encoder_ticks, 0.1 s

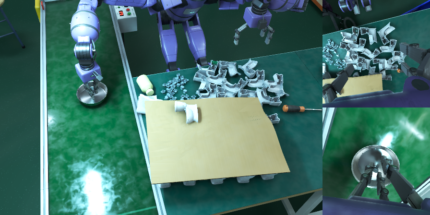R joints 80 116 -58 81 -68 77 -29, 518 -620 55, 0 -1 -100, 34 -94 1, 16. L joints 131 69 -52 104 -71 115 -109, 558 125 251, 0 0 -100, 0 100 0, 128. Torso joints 216. Camera 1582 -552 1185, -61 16 -78, 23 97 1
2958,3368,1384,2969,1279,2926,1715,16,3533,2838,1453,3231,1239,3361,803,128,216

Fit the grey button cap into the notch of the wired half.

3032,3379,1335,2974,1271,2953,1788,14,3534,2838,1453,3231,1240,3362,804,128,215
